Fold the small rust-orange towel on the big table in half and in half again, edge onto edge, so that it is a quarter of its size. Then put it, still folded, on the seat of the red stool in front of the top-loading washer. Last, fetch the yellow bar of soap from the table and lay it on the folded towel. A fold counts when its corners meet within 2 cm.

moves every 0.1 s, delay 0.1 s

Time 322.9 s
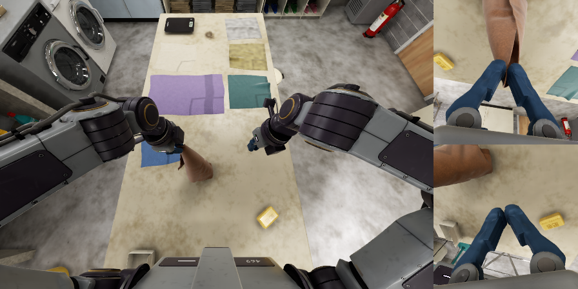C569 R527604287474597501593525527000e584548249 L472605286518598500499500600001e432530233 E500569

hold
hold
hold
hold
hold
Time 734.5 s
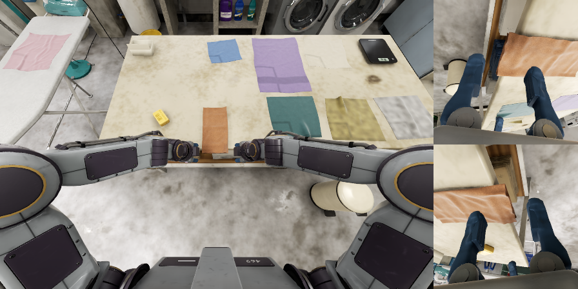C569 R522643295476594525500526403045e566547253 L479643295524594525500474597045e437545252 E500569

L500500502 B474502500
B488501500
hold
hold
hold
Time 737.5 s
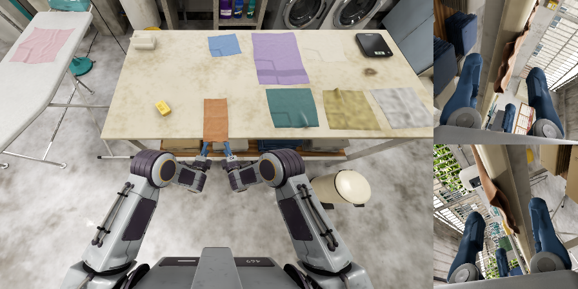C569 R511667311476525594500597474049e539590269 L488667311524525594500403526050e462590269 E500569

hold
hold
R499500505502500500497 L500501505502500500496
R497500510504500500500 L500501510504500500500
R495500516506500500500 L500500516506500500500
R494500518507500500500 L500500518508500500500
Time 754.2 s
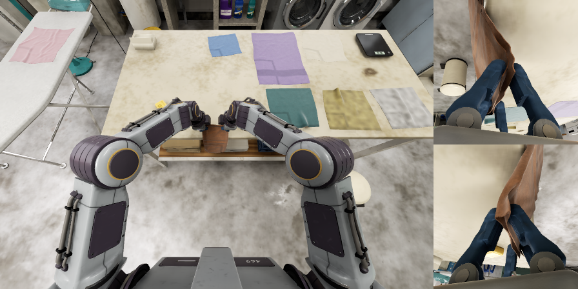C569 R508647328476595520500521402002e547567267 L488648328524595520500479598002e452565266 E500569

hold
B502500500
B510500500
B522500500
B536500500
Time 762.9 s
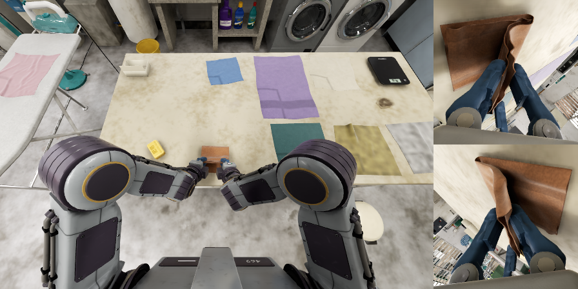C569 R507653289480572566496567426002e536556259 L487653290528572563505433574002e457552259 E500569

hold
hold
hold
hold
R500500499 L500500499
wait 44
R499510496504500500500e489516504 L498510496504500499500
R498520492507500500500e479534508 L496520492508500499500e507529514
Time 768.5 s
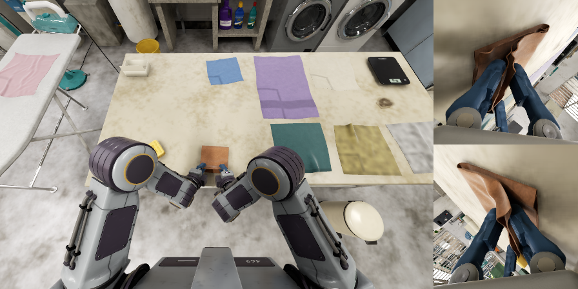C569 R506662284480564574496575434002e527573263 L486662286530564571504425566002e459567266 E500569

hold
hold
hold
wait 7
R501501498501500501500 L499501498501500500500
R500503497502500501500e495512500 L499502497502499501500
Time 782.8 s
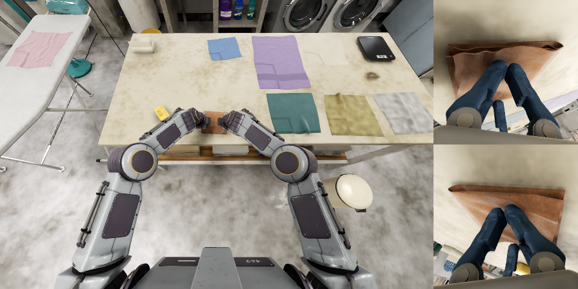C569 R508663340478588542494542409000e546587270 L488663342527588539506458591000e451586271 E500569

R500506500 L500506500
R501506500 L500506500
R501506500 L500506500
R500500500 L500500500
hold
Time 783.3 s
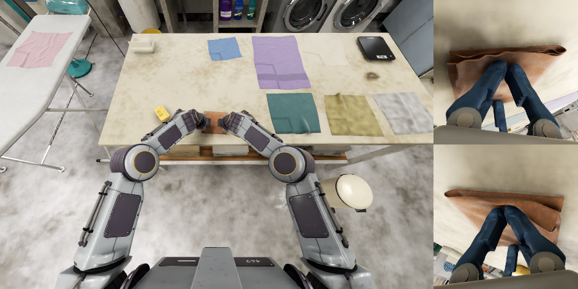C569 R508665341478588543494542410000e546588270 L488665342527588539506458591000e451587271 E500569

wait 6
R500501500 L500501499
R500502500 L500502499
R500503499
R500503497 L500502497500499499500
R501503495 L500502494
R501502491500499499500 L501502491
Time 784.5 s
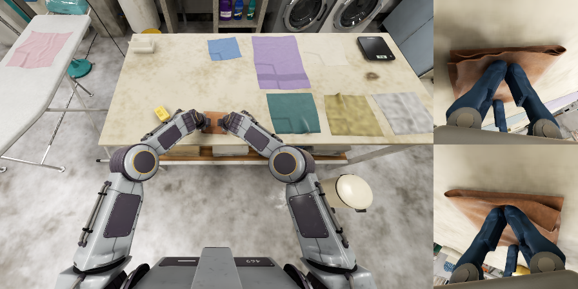C569 R508665340478588543494543410000e546588270 L488665341527588539505458591000e450586271 E500569

R501502488 L501502488500499500500
R500502485500498500500 L501502485
R500502485499498500500 L500502484500498500500
R500502484499498500500 L500502482499498500500
R500502483499498500500 L500502481499498500500
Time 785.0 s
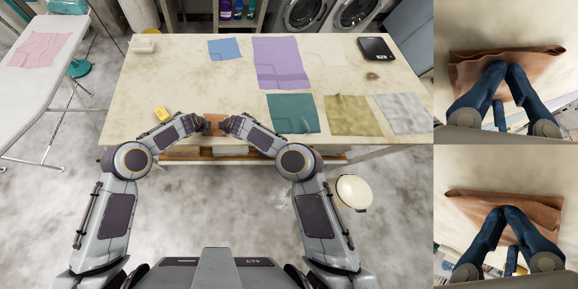C569 R508665336478588542496543410000e550585270 L488664336526588540503457590000e447582271 E500569

R500502482 L500502481499498500500
R500503482500498500500 L501502481
R500503481499498500500 L501502480500498500500
R501502481499497500500 L501502480
R501502482 L500502481499498500500
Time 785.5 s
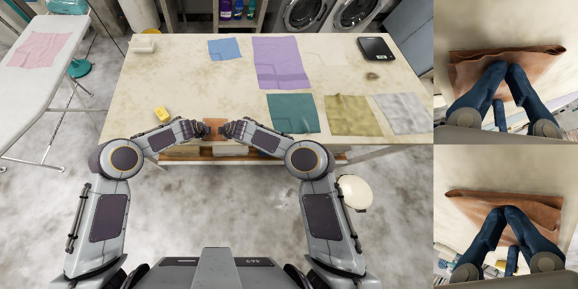C569 R508665330477588542498543410000e554581270 L488664330526588541501457590000e444578270 E500569

R501502483499498500500 L500502482499498500500
R500503484500498500500 L500502483
R500502484 L501502484499498500500
R500502486 L501502485
R500503487499499500500 L501502487
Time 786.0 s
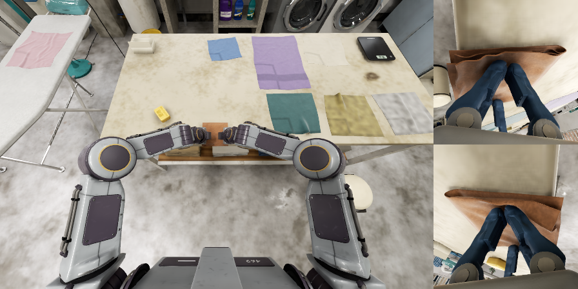C569 R508665324476588542501543410000e557578270 L488664324524588541499458591000e443575270 E500569

R500503491 L500502490500499501500
R500502494499499500500
hold
hold
hold
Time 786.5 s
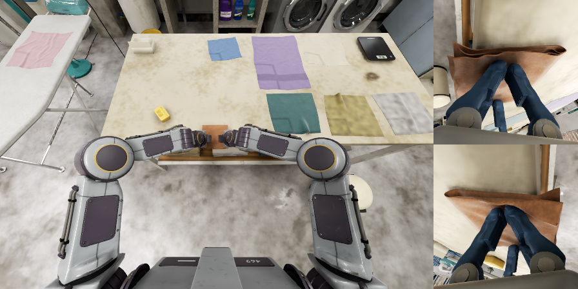C569 R508665321475588541502543410000e558578270 L488664321523588542498458591000e443574269 E500569

hold
R500503496 L500502496
R500503495 L500502495
R500502494 L500502494
hold
R500502496 L501502496
hold
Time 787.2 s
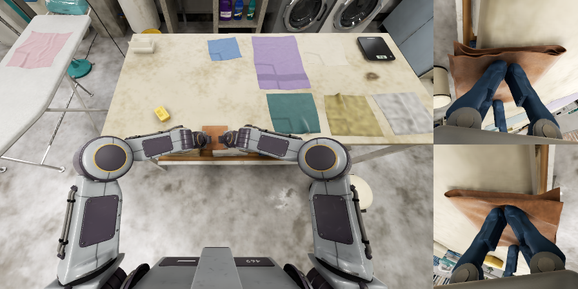C569 R508665320475588541502543410000e558577270 L488664320523588542498458591000e442573269 E500569

hold
L500490494504501500514
L499480488509502500509
L499473481514502499500
L498475475518502500512
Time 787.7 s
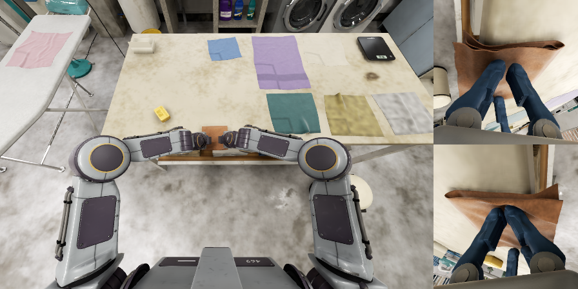C569 R508665320475588541502543410000e558577270 L488661318524585546499453588009e440569268 E500569

L499480471520501500500
L498485468522500500520
L498492469523500500500e506501501
L497499471523500500518
L498506474523500500500
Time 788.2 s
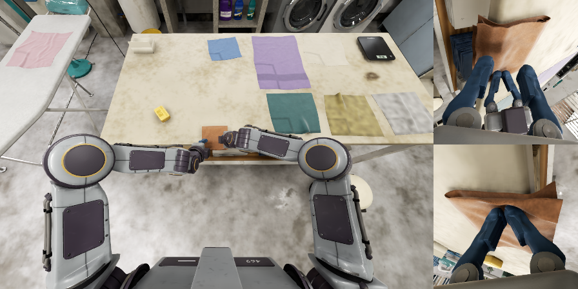C569 R508665320475588541502543410000e558577270 L487654306524569569500429571030e441565267 E500569

L498512476523500500517
L498516479523501500500
L498518483523501500506
L498520491522501500500
L498522500520500500500
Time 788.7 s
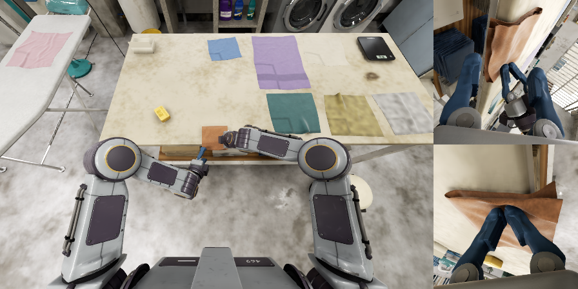C569 R508665320475588541502543410000e558577270 L486659298525544586500411545052e447582271 E500569

L498521507518500500500
L499518511515500500500
L500512512
L501507514
L501503517
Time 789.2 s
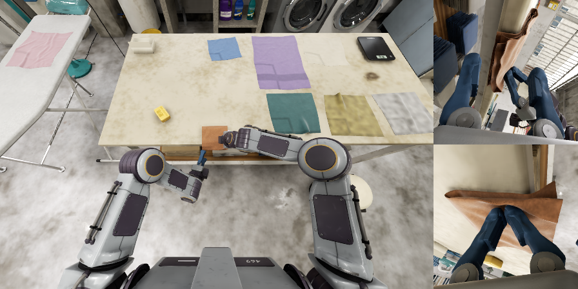C569 R508665320475588541502543410000e558577270 L486666302525524594500403525052e456593270 E500569

L502501519
L502500520
L502500519
L502500516
L501500513
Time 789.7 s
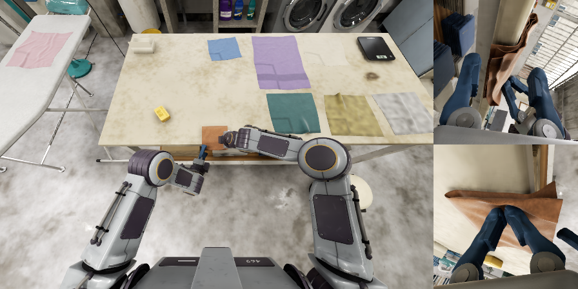C569 R508665320475588541502543410000e558577270 L486667309525524594500403525052e462590269 E500569

L501500508
hold
hold
hold
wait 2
L500501499
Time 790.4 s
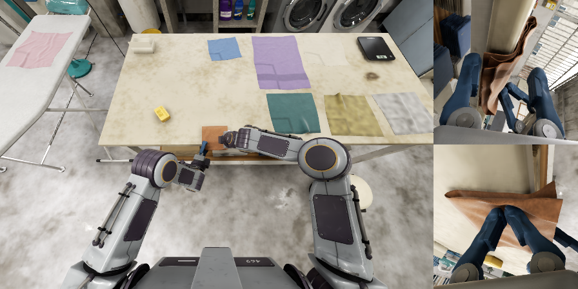C569 R508665320475588541502543410000e558577270 L487667312525524594500403525052e463590268 E500569

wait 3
L499501501
L499501503
hold
L500500501501500500484
L500499500
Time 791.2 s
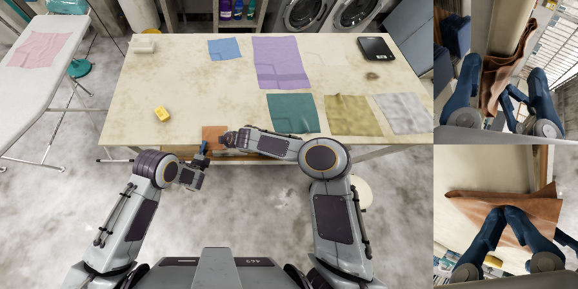C569 R508665320475588541502543410000e558577270 L487667313525524594500403525052e464590268 E500569

L500499499500500500470
L500498499
L500498499
hold
hold
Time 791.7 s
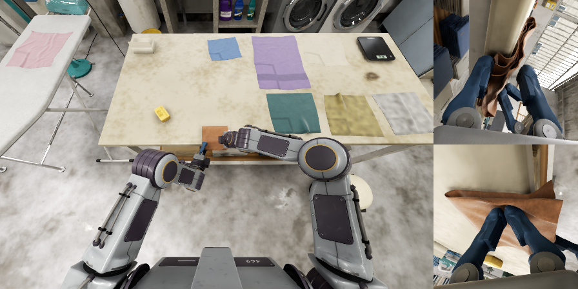C569 R508665320475588541502543410000e558577270 L487666313525524594500403525022e463589268 E500569

hold
L500500500500500500478
hold
hold
hold
hold
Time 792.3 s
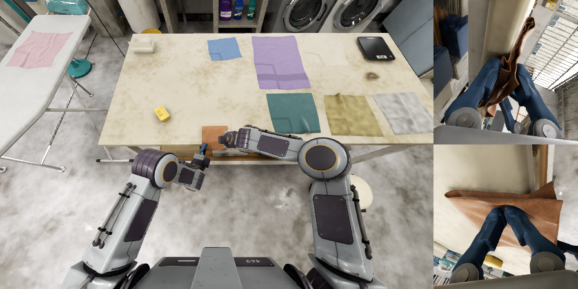C569 R508665320475588541502543410000e558577270 L487666313525524594500403525005e463589268 E500569

hold
hold
hold
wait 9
L500499499500500500514
L500499499500500500508
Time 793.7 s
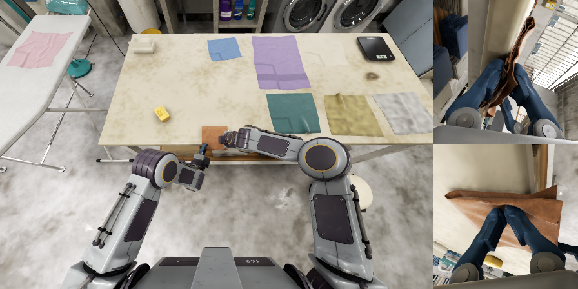C569 R508665320475588541502543410000e558577270 L487666313525524594500403525004e463589268 E500569

hold
L500499499
L499499497
L499499496500500500504
L499500494
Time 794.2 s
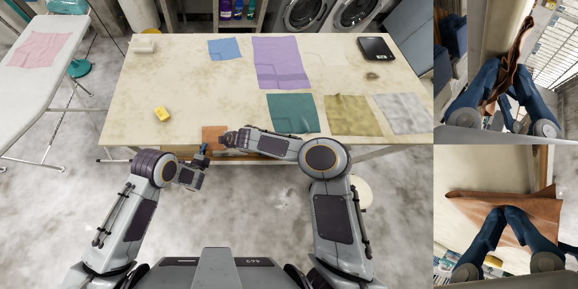C569 R508665320475588541502543410000e558577270 L486666312525524594500403525012e463589268 E500569

L499500494
L499501493
L499500495
L499500496
hold
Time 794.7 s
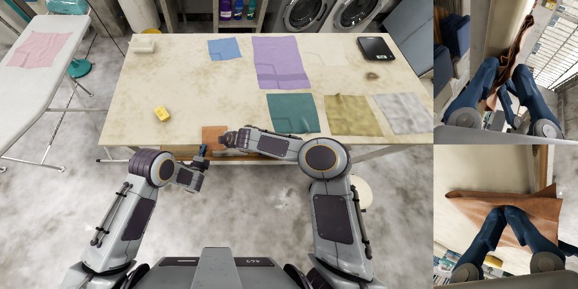C569 R508665320475588541502543410000e558577270 L486666310525524594500403525016e461589269 E500569

hold
hold
L499500489499499500507
L498498479498499501500
L498492474492499500500
L499486477486500500495
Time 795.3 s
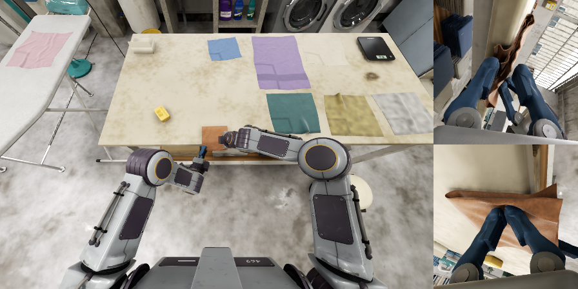C569 R508665320475588541502543410000e558577270 L486665306524526594500404526018e456589270 E500569

L501480486481500500500
L502479494478500500485
L502481504476500500500e502437488
L503484511475500500487
L504487517474500500500
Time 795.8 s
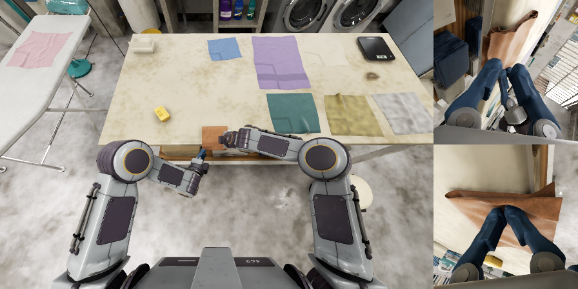C569 R508665320475588541502543410000e558577270 L486658303523550583500414551004e453569268 E500569

L504489520474500500500
L504494522474501499500
L504500524475501499500
L503506524476501499500
L502509523478500500500
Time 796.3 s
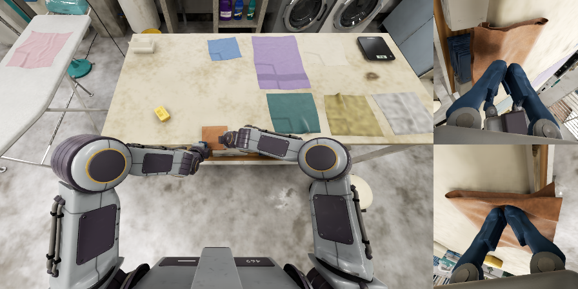C569 R508665320475588541502543410000e558577270 L487656311523576561500438578000e448560265 E500569

L501509519481500500500
L500508515485500500500
L500505509490500500500
hold
L500501501
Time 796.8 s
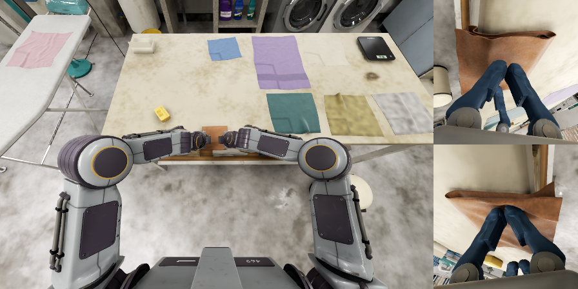C569 R508665320475588541502543410000e558577270 L488659319523588542500457590000e448564266 E500569

hold
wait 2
L500501500
L500503500
L500505501
L500506502
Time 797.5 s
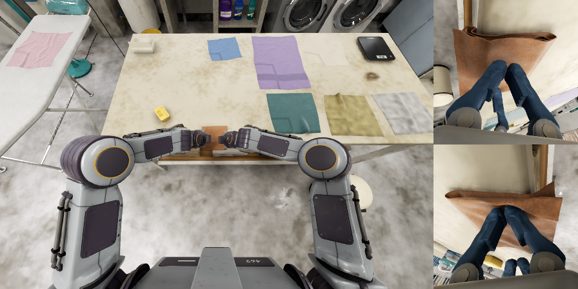C569 R508665320475588541502543410000e558577270 L488660319523588541500458591000e448565267 E500569

L500507502500500499500
L500507502
L500507502500499499500
L500506501
L501507500
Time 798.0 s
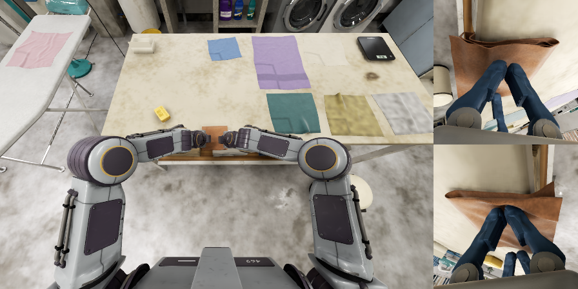C569 R508665320475588541502543410000e558577270 L488662320524588541499458591000e449567268 E500569

L500507499
L500506499
L500506499
L500506499
L500507499
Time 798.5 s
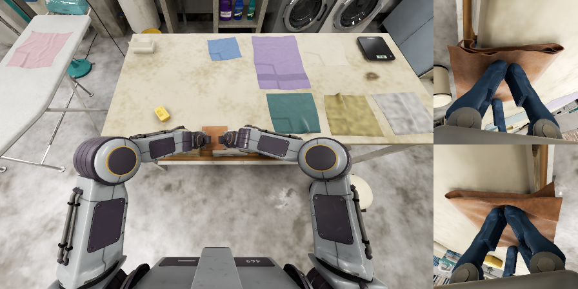C569 R508665320475588541502543410000e558577270 L488665320524588542498458591000e449569268 E500569

L500500499
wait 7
L500502500
R501502500
R501502501 L500502502
R501502503 L500502504
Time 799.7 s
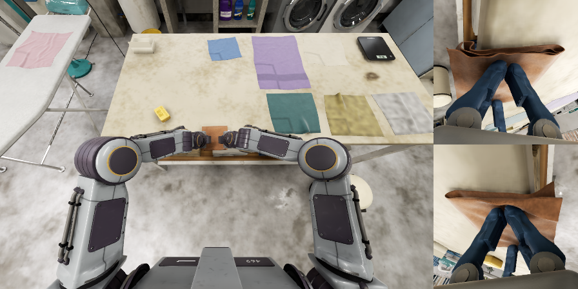C569 R508665320475588541502543410000e558577270 L488665320524588541498458591000e449569268 E500569

R500502506 L500502506
R500502508 L500502508
R500502509 L500502509
R500502509 L500502510
R500502510 L500501510
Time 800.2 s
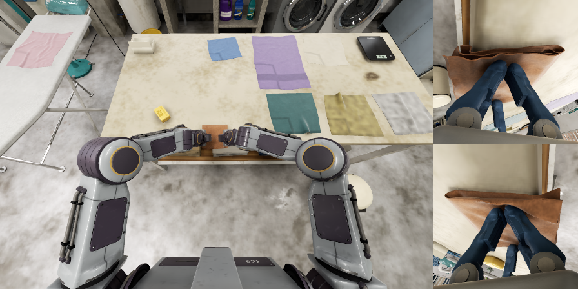C569 R508665323475588541502542409000e557578270 L488665323524588541498458591000e450571269 E500569

R500502510 L500501511
R500502511 L499502511
R500502511 L499502511
R500502511 L499502511
R500502510 L500501510
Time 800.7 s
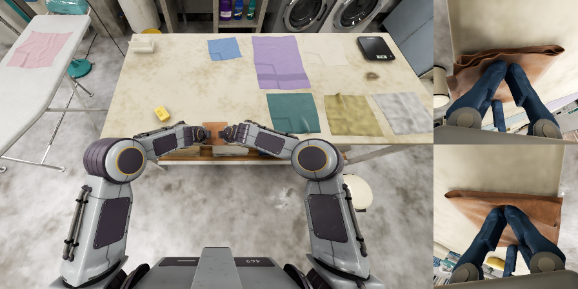C569 R508665327475588541502542409000e555580270 L488665327524588541498458591000e450573269 E500569

R500501509 L500501509
R500502507 L500502507
R500502505 L500502506
R500502504 L500502504
hold
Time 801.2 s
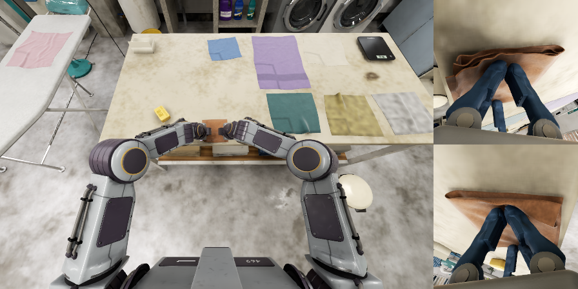C569 R508665330475588541502542409000e553581270 L488665330524588541498458591000e451575269 E500569

hold
hold
L500494499498500501500
L499487498496500502500
L498480495492500503500
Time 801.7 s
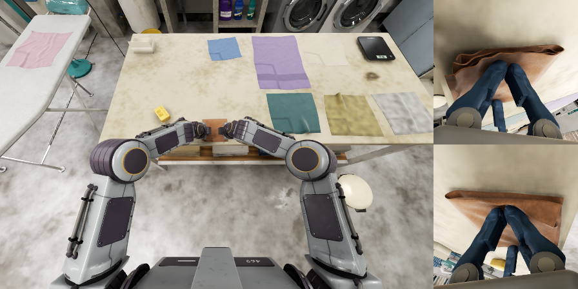C569 R508665331475588541502542409000e553581271 L488662330523589539499460592000e451574269 E500569

L496477491489500504500
L494481487485499506500
L494487484483499507500
L494496483482498507500
L495501484483498506500
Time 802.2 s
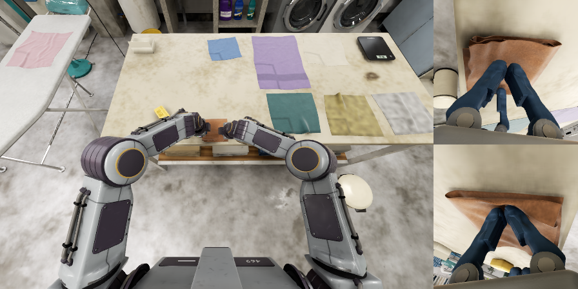C569 R508665331475588541502542409000e553581271 L486657325516596522500477597000e454568268 E500569

L496506485485499505500
L497509488488499504500
L498510490492500503500
L500509492
L500509494
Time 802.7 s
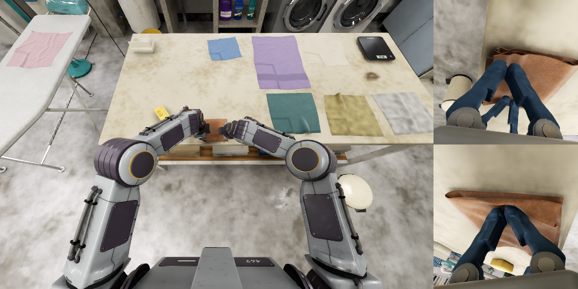C569 R508665331475588541502542409000e553581270 L485660321510599507500493600000e456572268 E500569

R500501500 L500509495
L500509495
R500502500 L500508496
L500506497
L500505498
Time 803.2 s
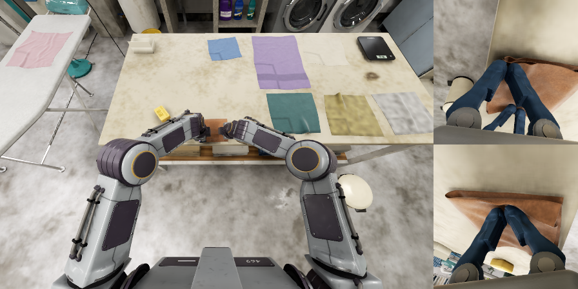C569 R508665331475588541502542409000e553581271 L485663319510599507500493600000e457573268 E500569

hold
hold
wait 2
L500501499
L500503499
L500504499
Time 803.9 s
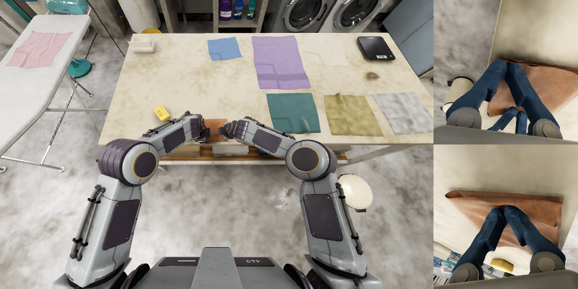C569 R508665331475588541502542409000e553581270 L485664318510599507500493600000e456573268 E500569

L500504499
hold
hold
L500501500
L500502500
L500503500
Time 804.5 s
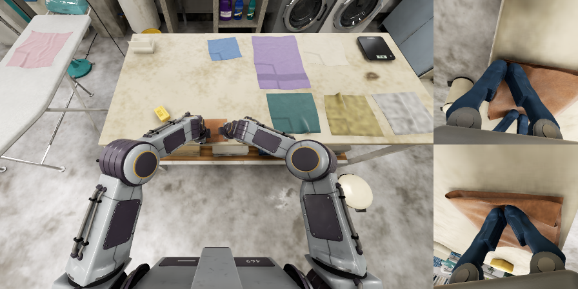C569 R508665331475588541502542409000e553581270 L485665318510599507500493600000e457574269 E500569

L500504500
hold
hold
hold
L500490498505500499500
L499481497510500498514
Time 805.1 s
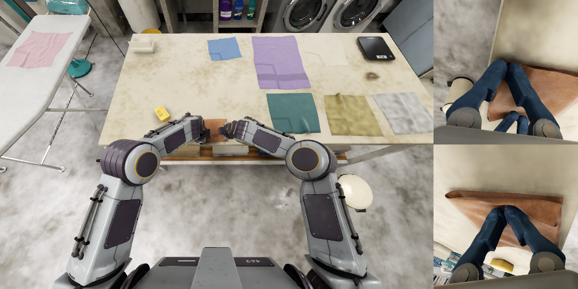C569 R508665331475588541502542409000e553581270 L485665318510599508500492600000e456574268 E500569

L500477494515500497507
L500480491519501497508
L501486488521501496500
L501490486522502496500
L501492486523502496496
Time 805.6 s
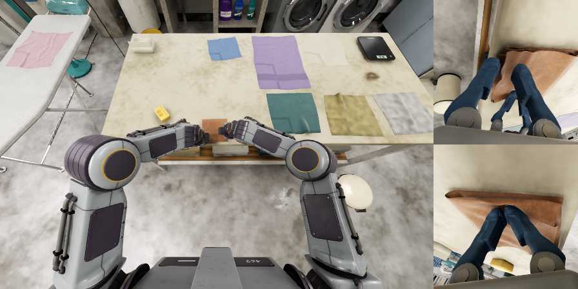C569 R508665331475588541502542409000e553581270 L485658314516592536500464593014e451561265 E500569

L501493486523502497500
L500494486523501497500
L500495486523501497508
L500499487523502497500e506505502
L500502488524502498512e510512505
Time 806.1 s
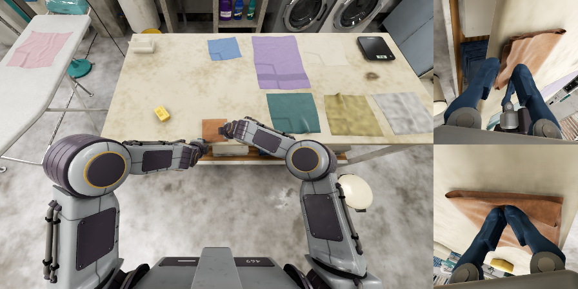C569 R508665331475588541502542409000e553581271 L485656309520577561500438579019e452557263 E500569

L500505489524502499500e514520507
L500506489524501499509e517527509
L501507490524501499500e515535511
L501507490524501499506e507543513
L502509493524502499500e497553516
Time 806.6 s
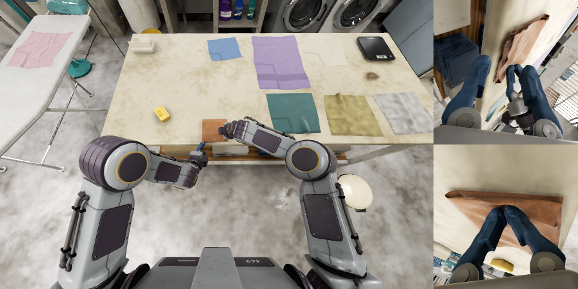C569 R508665331475588541502542409000e553581271 L485658304523550584500414551036e457568267 E500569

L502510496524502499500e491557514
L501512502523501500500e492556509
L500513505521500500500e498551505
L500512507518500500500
L500510507515500500500
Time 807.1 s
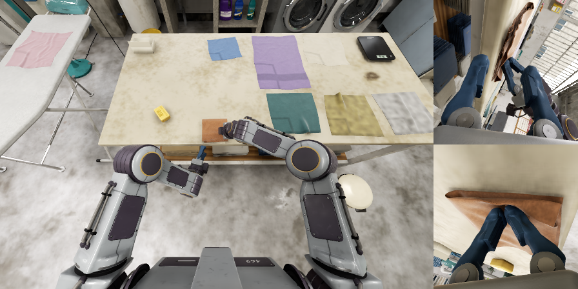C569 R508665331475588541502542409000e553581271 L485662305524525594500403526036e456588270 E500569

L500507507510500500500
L501504508
L501502510
L502501511
L502501510
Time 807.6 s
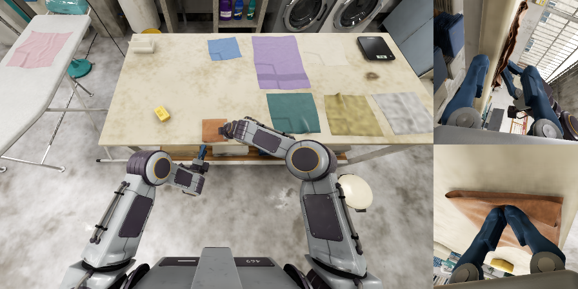C569 R508665331475588541502542409000e553581270 L486664309524517596499402517036e459593269 E500569

L502501509
hold
hold
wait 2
L500500502
L500500503500499501500
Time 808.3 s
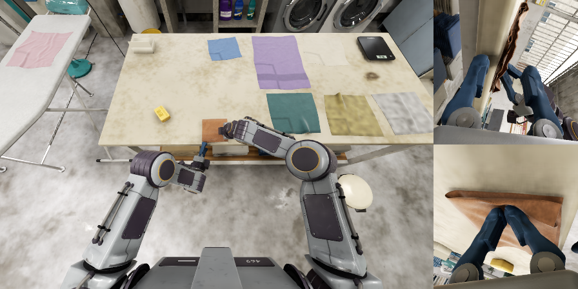C569 R508665331475588541502542409000e553581270 L486664311524517596499402518036e461592269 E500569

L500499504
L500500504
L500500504
L500500504
hold
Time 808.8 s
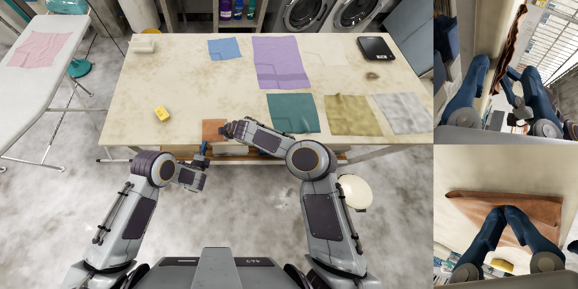C569 R508665331475588541502542409000e553581270 L486664313523517596500402518036e462592269 E500569

hold
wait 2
R500502499 L500500500
R500502498
R500502496
R500502494
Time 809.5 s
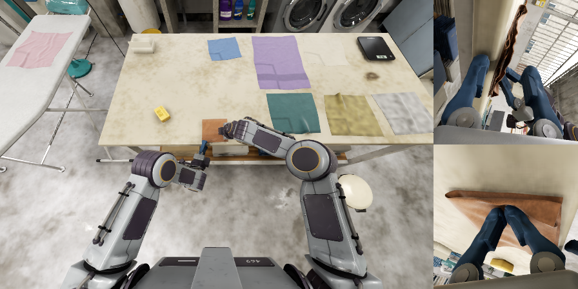C569 R508665330475588541502543410000e553581270 L486664313523517596500402518036e462591269 E500569

R500502491
R500503490
R500503490
R501503490
R501503489
